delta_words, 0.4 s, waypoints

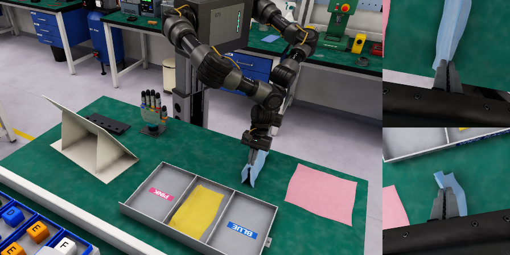R 257 814 881, -12 97 -23, -88 0 47, 2. L 340 813 1039, -12 97 -23, -88 0 47, 2. Base. Camera 924, 1 59 81, 100 -1 0

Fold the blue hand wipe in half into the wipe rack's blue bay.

R right 5 up 30 tipaway 0 close 1 L up 30 tipaway 0 open 1 B500500500
